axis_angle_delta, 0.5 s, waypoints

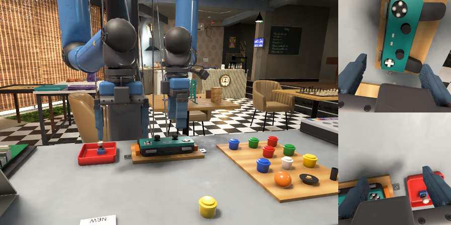R 402 -157 108, 1 -1 -100, -26 -97 0, 94. L 358 17 111, 0 0 -100, -96 26 -1, 94. Base. Camera 902 -293 275, -86 45 -22, 46 89 1

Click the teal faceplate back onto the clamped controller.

right position: 0.0 0.0 0.0
left position: 1.1 4.6 0.7; rotation: 0.92 0.36 -0.12 0.2
base: 0.0 0.0 0.0
